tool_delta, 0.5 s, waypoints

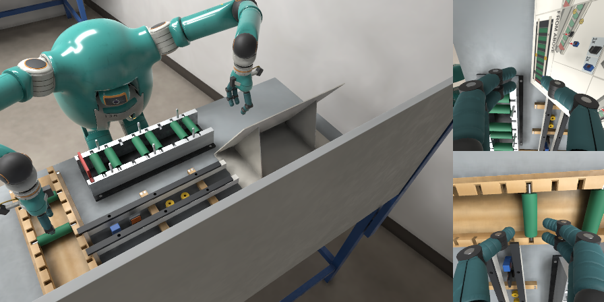R -448 882 497, 0 100 -1, -56 1 83, 40, tips 0 -29 145, 12 28 147, -12 27 147. L 83 801 915, 0 100 1, 55 1 -84, 35, tips 0 27 145, 12 -25 147, -12 -26 147. Base. Camera 984, 4 75 66, 100 -5 0

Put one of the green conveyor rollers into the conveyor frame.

R501502515500499500501t500500500i500500500m500500500 L500500500500500500499t500500500i500500500m500500500 B500500500
